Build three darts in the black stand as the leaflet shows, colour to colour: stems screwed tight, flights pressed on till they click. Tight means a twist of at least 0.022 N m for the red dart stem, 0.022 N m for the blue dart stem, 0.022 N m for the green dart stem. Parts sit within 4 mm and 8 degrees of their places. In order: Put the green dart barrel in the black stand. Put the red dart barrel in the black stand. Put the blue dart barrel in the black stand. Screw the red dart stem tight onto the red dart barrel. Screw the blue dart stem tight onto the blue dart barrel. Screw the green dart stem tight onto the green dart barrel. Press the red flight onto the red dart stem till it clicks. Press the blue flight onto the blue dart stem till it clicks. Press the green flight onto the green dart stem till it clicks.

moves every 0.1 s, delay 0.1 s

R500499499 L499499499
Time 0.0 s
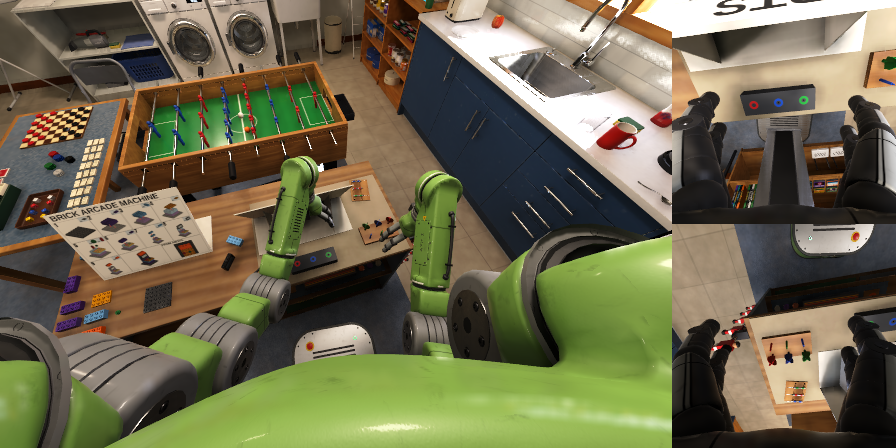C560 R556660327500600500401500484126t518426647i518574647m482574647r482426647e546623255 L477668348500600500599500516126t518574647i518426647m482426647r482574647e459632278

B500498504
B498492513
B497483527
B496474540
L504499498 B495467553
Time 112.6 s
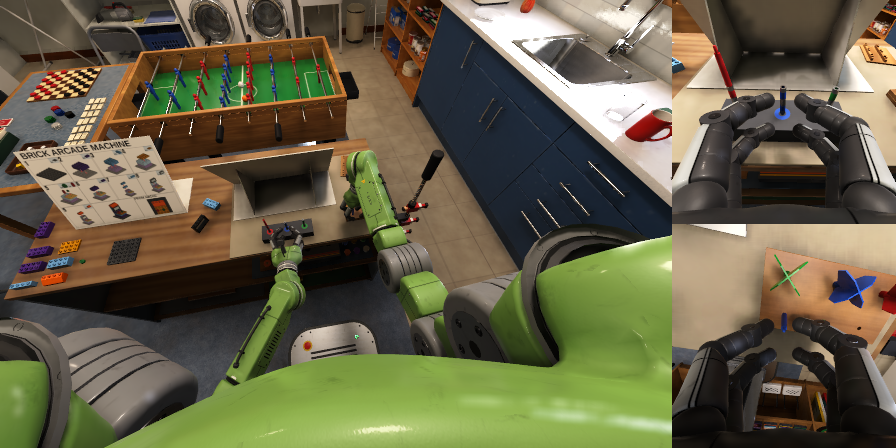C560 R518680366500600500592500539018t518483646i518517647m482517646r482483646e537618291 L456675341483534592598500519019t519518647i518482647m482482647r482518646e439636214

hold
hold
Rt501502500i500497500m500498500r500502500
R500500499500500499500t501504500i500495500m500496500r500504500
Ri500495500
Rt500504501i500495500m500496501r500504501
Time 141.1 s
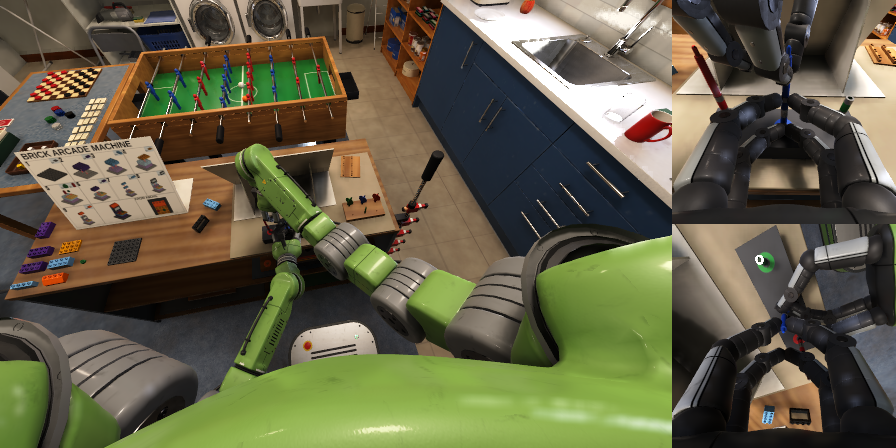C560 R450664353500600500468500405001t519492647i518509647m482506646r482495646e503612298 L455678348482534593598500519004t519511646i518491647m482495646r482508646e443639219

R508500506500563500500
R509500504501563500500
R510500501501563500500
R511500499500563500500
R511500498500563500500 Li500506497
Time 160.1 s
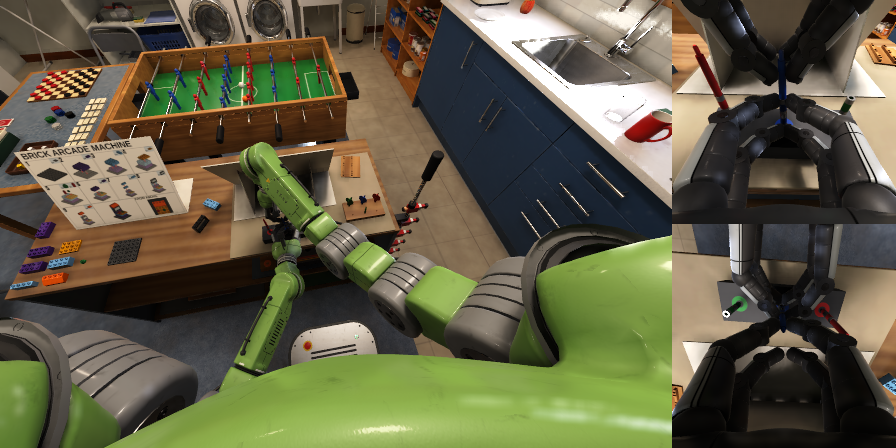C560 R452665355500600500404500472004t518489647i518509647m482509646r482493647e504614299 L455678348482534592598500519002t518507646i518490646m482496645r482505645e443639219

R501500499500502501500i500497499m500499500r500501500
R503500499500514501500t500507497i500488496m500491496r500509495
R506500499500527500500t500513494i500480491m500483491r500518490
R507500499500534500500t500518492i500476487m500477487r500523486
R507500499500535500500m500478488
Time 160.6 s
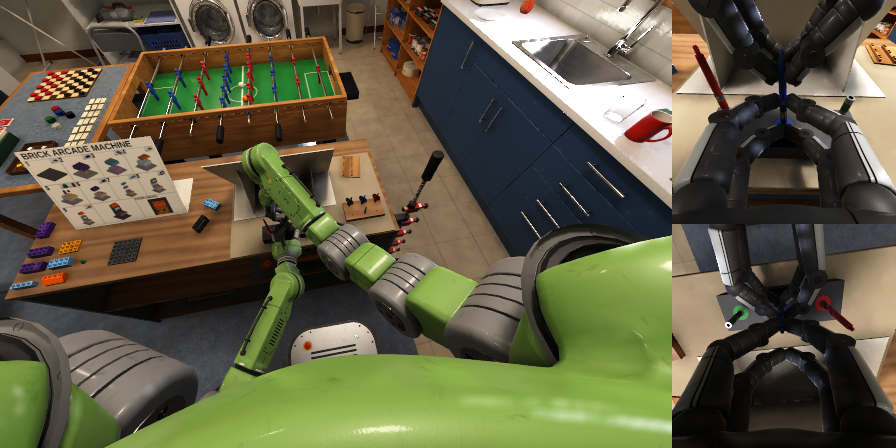C560 R453665355500600500400500497001t518490646i518507646m482507646r482496646e505615299 L455678348482534592598500519001t518507646i518490646m482495645r482505645e443639219

R506500498500535500500
R506500498500536500500t501516492m500479488r500521488
R506501497500536500500
R506501497500533500500
R504500497500521500500
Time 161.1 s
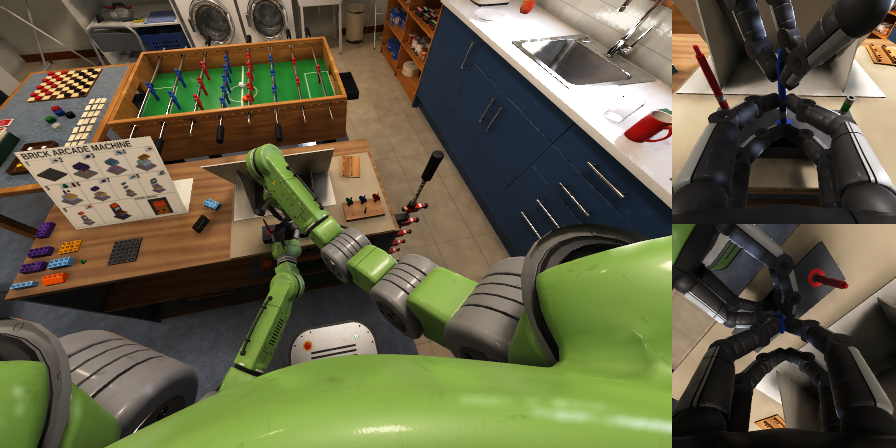C560 R456665354500600500417500556000t518491646i518507646m482506646r482496646e507618298 L455678348483534592598500518002t518507646i518489646m482495645r482505645e443639219

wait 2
R501500499500500500500t501514493i500479489m500481490r500519489
Rt501511495i500483492m500485492r500515492
R501500499500501500500t500504499i500494498m500495498r500506498
R501500499500500500500t500499500i500501500m500501500r500499500
R500500500500494500500t500499500i500501500m500501500
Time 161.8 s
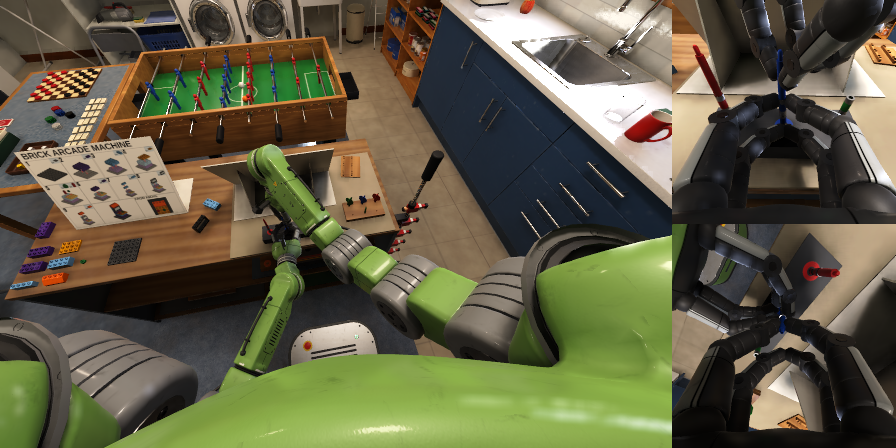C560 R456665354500600500426500567001t518490646i518507646m482507646r482496646e507618298 L455678348483534592598500518002t518507646i518489647m482496645r482505645e443639219

R499500501500483500500t500498500i500501500m500501500r500498500 Lt500481490i500530483
R496499502501465500500t500498500i500502500m500502500r500498500
R493498502501448500500t500495500i500505500m500505500r500494500
R492498501500440500500t501497500i500506499m500505500r500493500
R492497500500442500500i500504500r500493500
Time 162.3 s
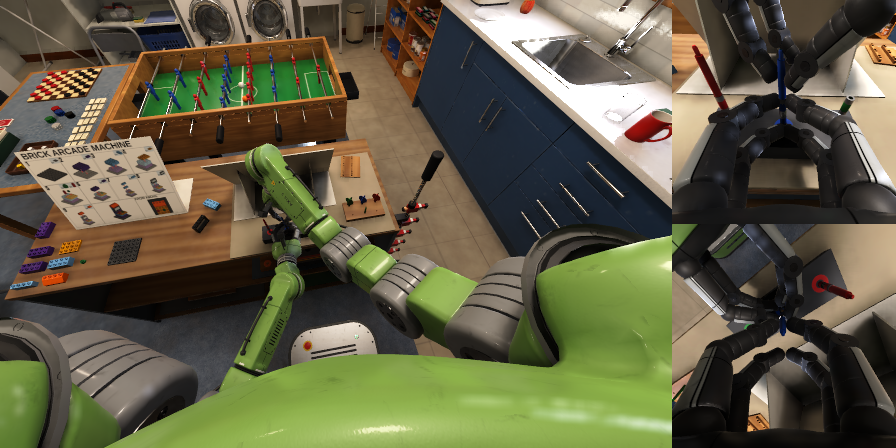C560 R455665355500600500404500527008t517487647i518511647m482510646r482492646e506617298 L455678348482534592598500519002t518507646i518489647m482496645r482506645e443639219

R495498499500462500500m500503500
R498498498501484500500
hold
hold
hold
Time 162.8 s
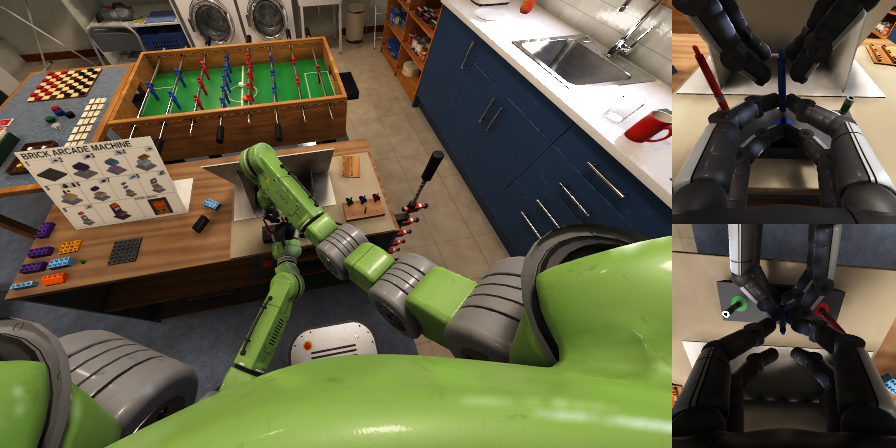C560 R452664355500600501404500472014t518485647i518515647m482515646r482485646e504615299 L455678348482534592598500519002t518507646i518489647m482496645r482506645e443639219

R501500500499500500500
Rt500503500i500497500m500498501r500502501
R501500500t500505500i500495500m500496501r500504501
Rt500505500i500494500r500504500
Rt500505500i500494500m500494500r500506500
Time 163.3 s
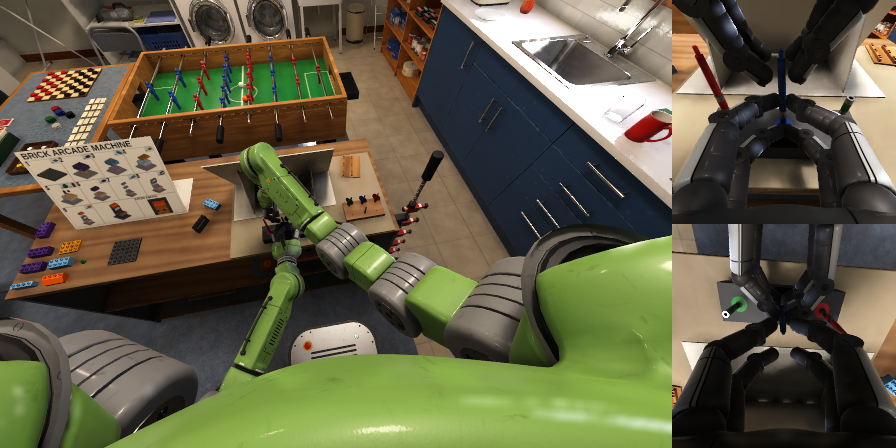C560 R452665355500600500404500472010t518487647i518513647m482514647r482487647e504614299 L455678348482534592598500519002t518507646i518489647m482496645r482506645e443639219

Rt500505500i500494500m500494500r500506500
Rt500500499i500499500m500494500r500505500
Rt500504498i500494497m500495498r500504498
Rt500510495i500485493m500488494r500511494
R501500500500502500500t500517492i500478488m500480488r500519488
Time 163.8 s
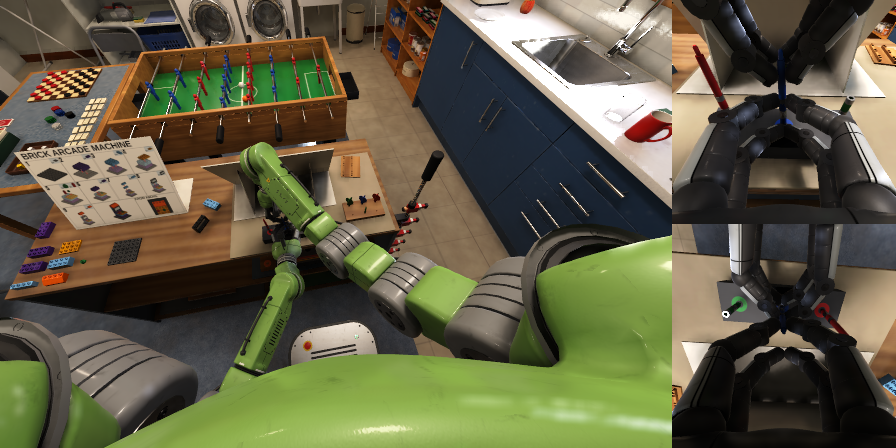C560 R452665355500600500404500472004t518490647i518509647m482507647r482493647e504614299 L455678348482534592598500519002t518507646i518489647m482496645r482506645e443639219

R503500500500514500500t500518491i500475486m500479487r500522487
R505500500500527500500i500476487
R507500499500534500500r500520489
R507500499500536500500t500514493i500479489m500483490r500517491
R507500498500536500500t500509496i500486494m500490495r500510495
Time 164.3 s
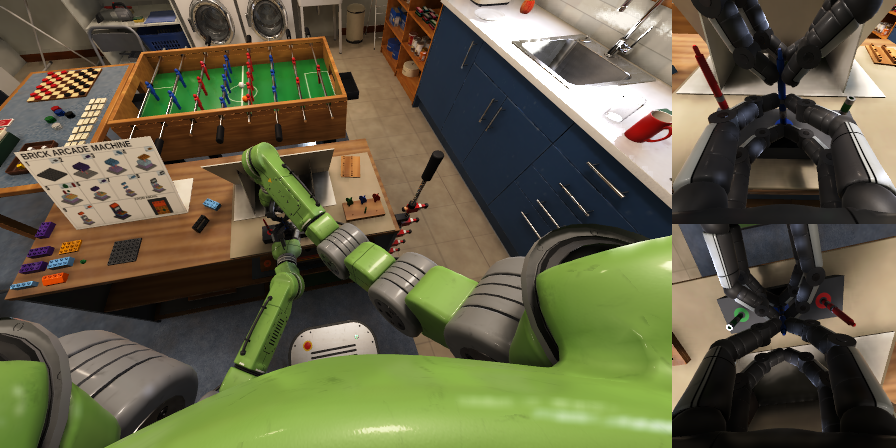C560 R453665355500600500400500503000t518492646i518508647m482505645r482495645e505615299 L455678348482534592598500519002t518507646i518489647m482496645r482506645e443639219

R506500497500535500500t501511495i500484492m500487494r500512494
R506501497500535500500i500483492r500513494
R505501497500533500500t501512495m500486493
R504500498500522500500t500513494i500481491m500484492r500516492
Rt500515493i500479489m500482490r500518490
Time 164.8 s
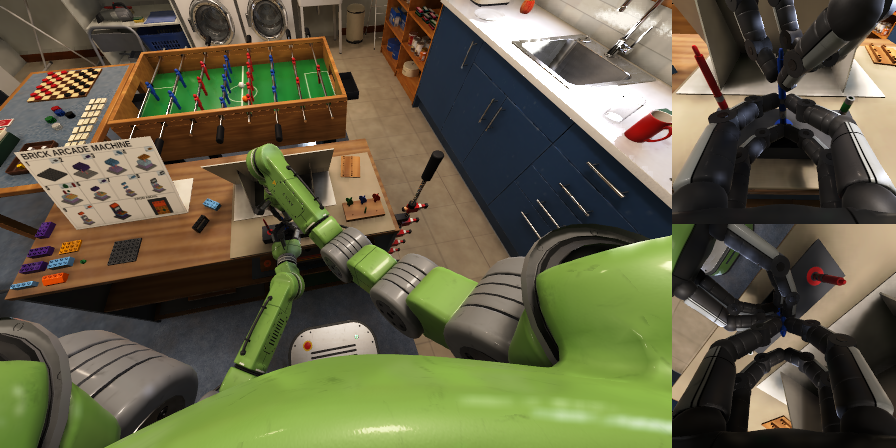C560 R456665354500600499420500561000t518491646i518508646m482506646r482494645e507618298 L455678348483534592598500518002t518507646i518489647m482496645r482505645e443639219

Rt500516492i500477488m500479489r500520489
Rm500479488
Rt500512494i500483491m500484491r500515492 Lt500485493i500523488m500520489r500481490
Rt500504499i500494498m500495498r500505498 L500499498t500495498i500508497m500507497r500493497
R501498499t500499500i500501500m500501500r500499500 L501499497t500501500i500499500m500499500r500501500
R501496499t500499500i500501500m500501500r500499500 L501498496i500499500m500499500r500501500
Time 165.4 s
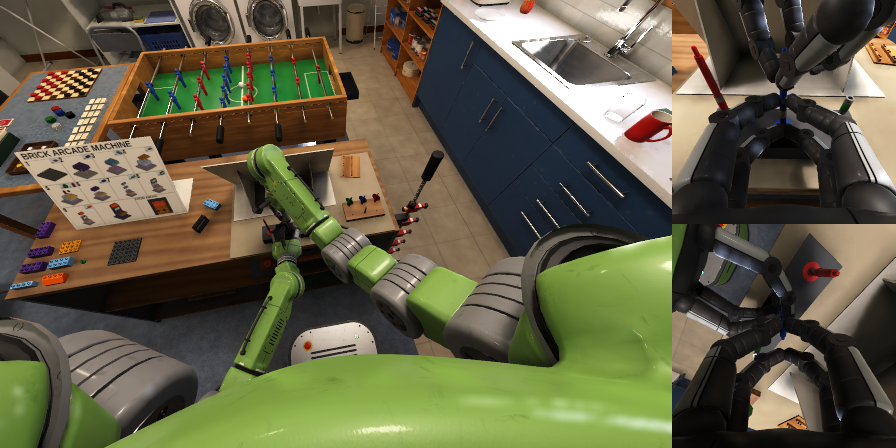C560 R456665354500600499425500567000t518492647i518507646m482506646r482494645e507618298 L455678348483534592598501518003t518508647i518489647m482495646r482506646e443639219

R501492499t500498500i500502500m500502500r500498500 L502497494t500501500i500498500m500499500r500501500
R503486501500497500500i500502500m500502500r500498500 L505496490t500501499i500498499m500498499r500502499
R507482503500493500500t500495499i500506499m500506500r500494500 L510494487t500505499i500494500m500493500r500505500
R516485507500483500500t500494500i500507500m500508501r500492501 L518494488500500500500t500508500i500493500m500490501r500509501
R525490512500473500500i500506500 L526494493i500496500m500491501r500508501
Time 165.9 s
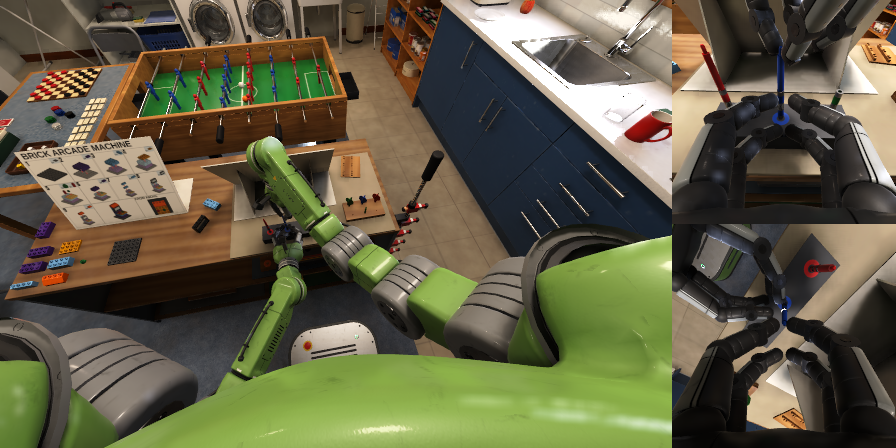C560 R458659355500600500421500561008t518487646i518512646m482510646r482490646e507617299 L457677344482534592598500519012t518513646i518485647m482490646r482510645e441638217

R534497518500463500500r500495501 L531496498r500506501
R539502520500456500500m500503500 L532498502m500497500
R540505518500452500500t500499500i500501500 L526499503
R537505514500451500500m500501500 L517499501
R533505508500451500500 L508499500499501499500
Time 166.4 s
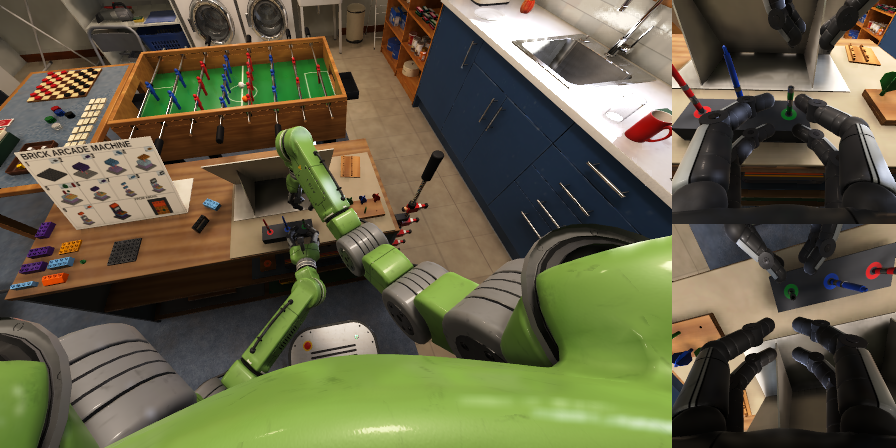C560 R475659364499600499400499494017t518483647i518517646m482517647r482484647e515617301 L471675344482534592598500519020t518518647i518482647m482482646r482517647e438639223

R529504503501451500500 L503499499
R526504500501451500500 L500499499500500500500
R526505499501451499500
R526505499500451499500
R526505499500451500500
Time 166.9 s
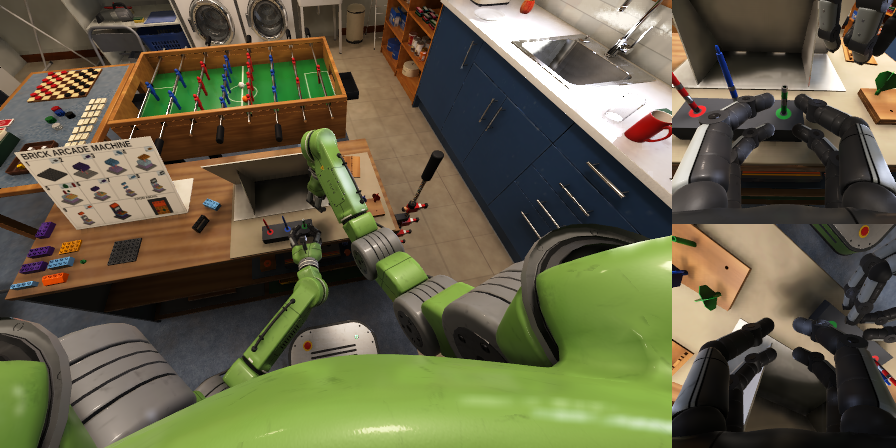C560 R490662366500600500440500420018t518483647i518517646m482517647r482483647e523618299 L472675344483534592598500518020t518518647i518482647m482482646r482518647e439639224

R526505499500451500500
R525505498500451500500
R525505498500451500500
R525505499500451500500e512495493 Le500501500
R525505499501451500500e511494493 Le500502500
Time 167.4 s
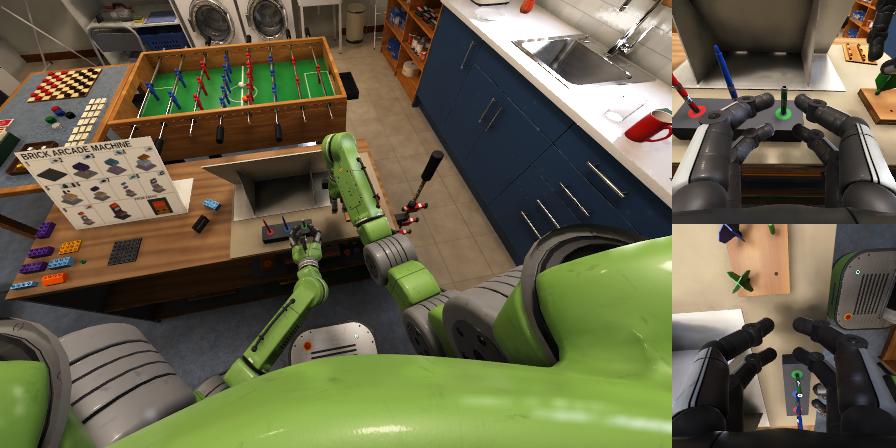C560 R503665365499600499523499403018t518483647i518517646m482517647r482483647e530618296 L472675344483534592598500518020t518518647i518482647m482482646r482518647e439639224

R526504499501451500500
R526505499500451500500
R526505500500451500500
R527505501500451500500
R527504502501452500500
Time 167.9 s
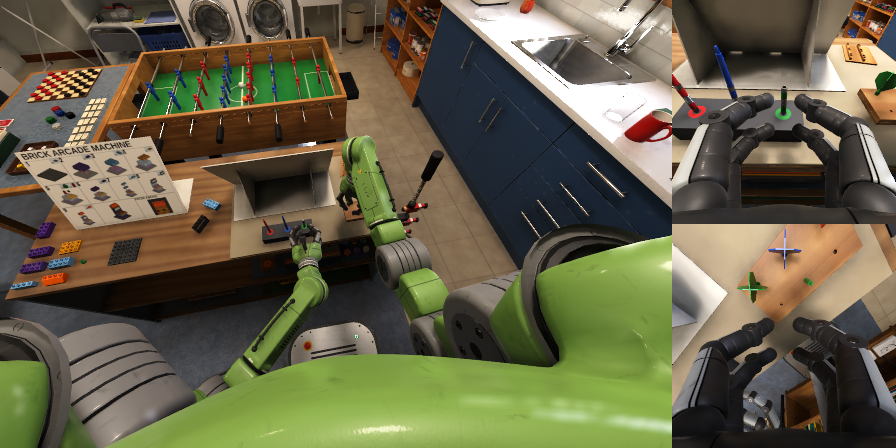C560 R516668366499600499590500455018t518483647i518517646m482517647r482483647e536615292 L472675344483534592598500518020t518518647i518482647m482482646r482518647e439640224

R528505504501453500500
R527506504500455500500
R523508503500462500500
R517509503501472500500
R510509501501484500500
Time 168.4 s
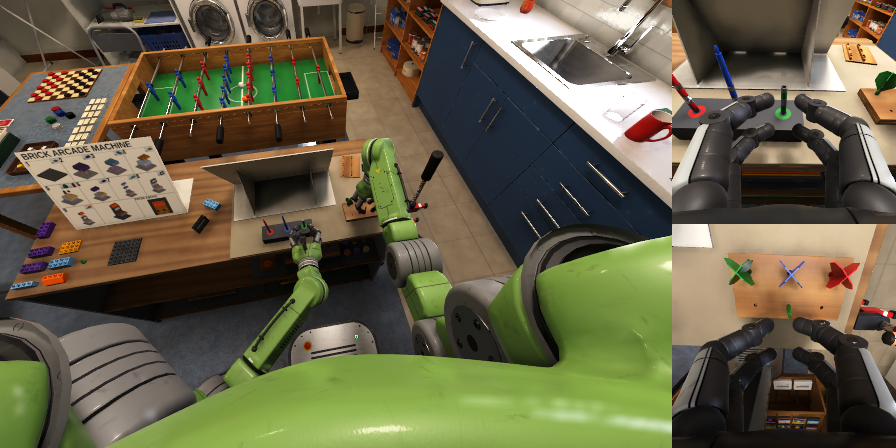C560 R529672368499600499596501529018t518483647i518517646m482517647r482483647e540613292 L472675344483534592598500518020t518518647i518482647m482482646r482518647e439640224

R504506500500493500500
R500503499
R500501499
R500500499
hold
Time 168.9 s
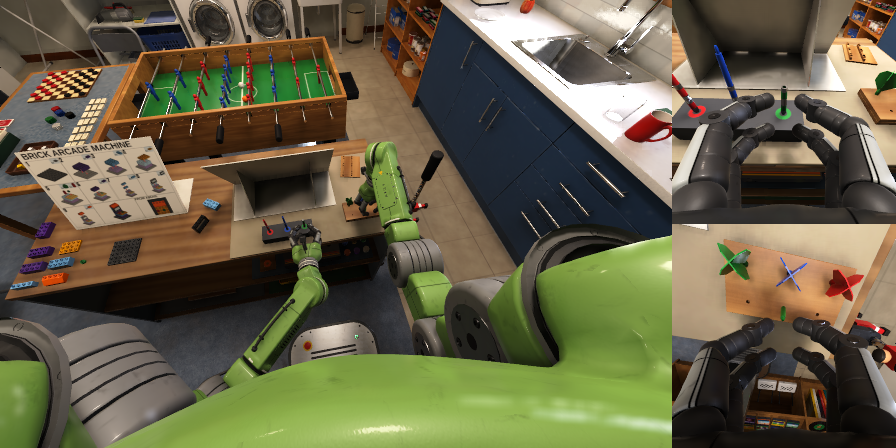C560 R531674368499600499592501539018t518483647i518517646m482517647r482483647e541614292 L472675344483534592598500518020t518518647i518482647m482482646r482518647e439640224

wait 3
R499499499
L499500499
R499499499
hold
hold
R500504499501499499500
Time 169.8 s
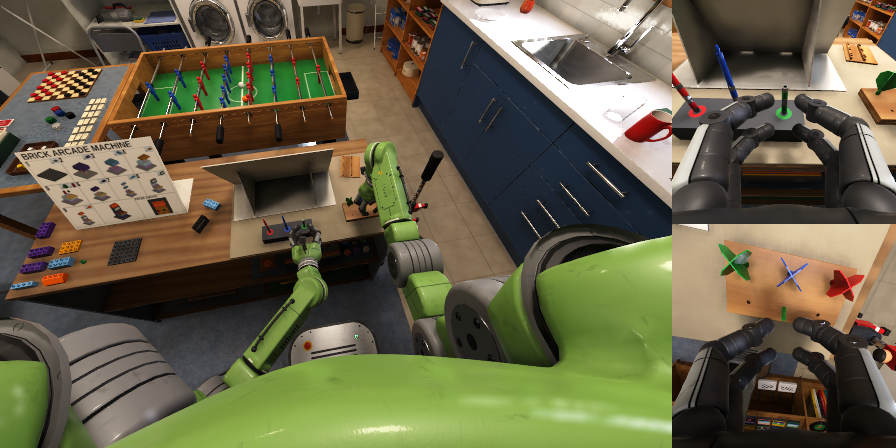C560 R531674368499600499592501539018t518483647i518517646m482517647r482483647e541614292 L472675344483534592598500518020t518518647i518482647m482482646r482518647e439640224

R500510499
R500515499
R500515500
R500512499
R500506499
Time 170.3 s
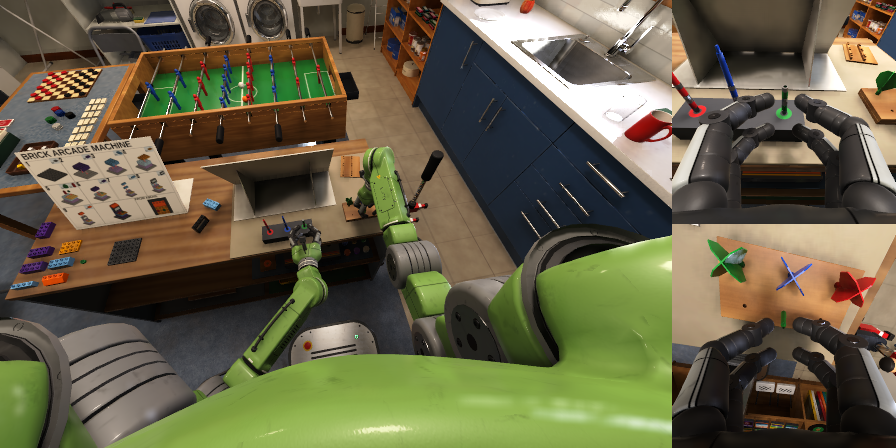C560 R531680368500600500592500540018t518483647i518517646m482517647r482483647e541616292 L472675344483534592598500518020t518518647i518482647m482482646r482518647e439640224

R500502499
hold
hold
Rt500503500i500498500m500497500r500503500
Rt500505500i500495500m500495500r500505500
Rt500505500m500495500
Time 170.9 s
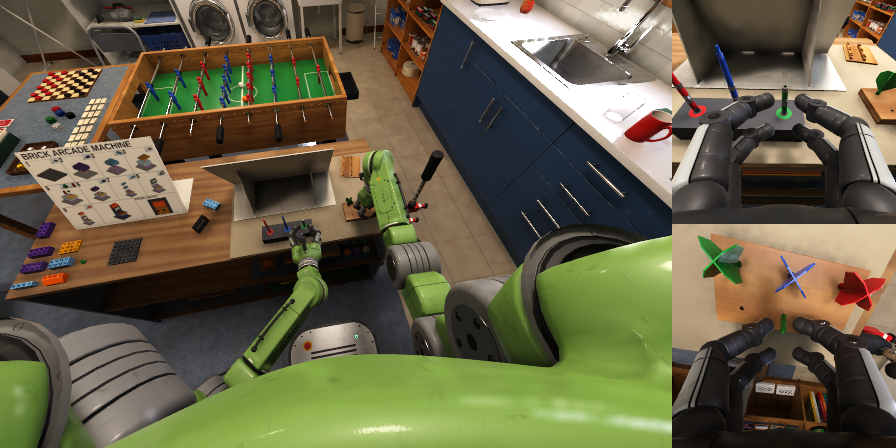C560 R531681368500600500592500540017t518483647i518517646m482516647r482484647e541617292 L472675344483534592598500518020t518518647i518482647m482482646r482518647e439640224

Rt500505500i500495500m500495500r500505500
Rt500505500i500495500m500495500r500505500
Rt500505500i500495500m500495500r500505500
Rt500505500i500495500m500495500r500505500
Rt500502499i500498499m500498499r500502499
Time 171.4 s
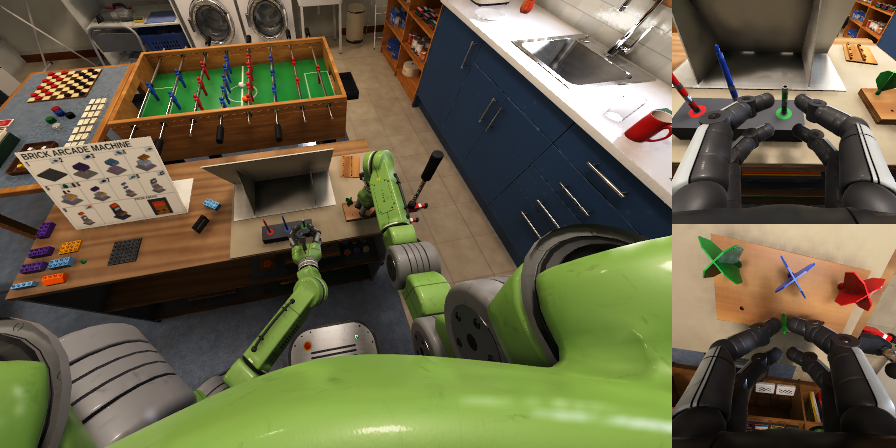C560 R531681368500600500592500540004t518491647i518511647m482509647r482491647e541617292 L472675344483534592598500518020t518518647i518482647m482482646r482518647e439640224

Rt500505497i500492496m500494497r500505497
Rt500505497i500491496m500494497r500506497
Rt500506497i500491496m500493497r500507497
R500497499
R500494499
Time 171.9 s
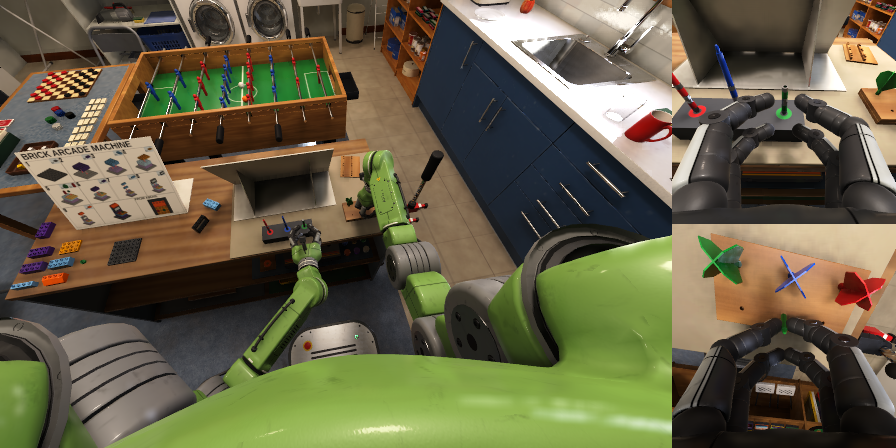C560 R531681368500600500592500540002t518492647i518510647m482506646r482494646e541617292 L472676344483534592598500518020t518518647i518482647m482482646r482518647e439640224

R500488499t500506498
R500483499
R500482499
R500485499
R500491499
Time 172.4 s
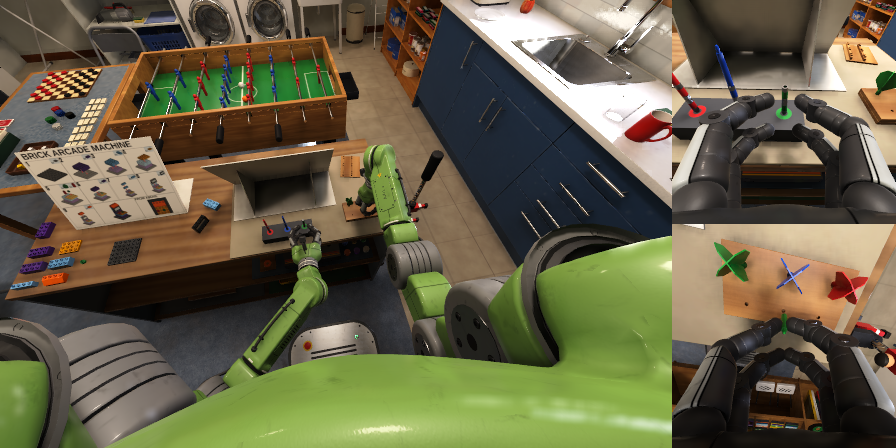C560 R531675368500600500592500539002t518492647i518510647m482506646r482494646e541615291 L472675344483534592598500518020t518518647i518482647m482482646r482518647e439640224

hold
hold
hold
R494498499500498500500
R486495500500496500500
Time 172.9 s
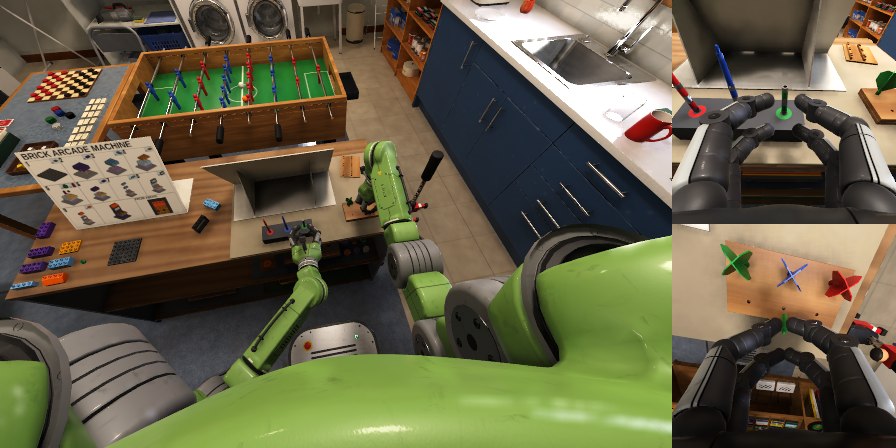C560 R530673368500600500592500540002t518492647i518510647m482506646r482494646e541614292 L472675344483534592598500518020t518518647i518482647m482482646r482518647e439640224

R473492500500492500500
R462489500500489500500
R453488496500487500500
R449486493500485500500
R448485486500484501500
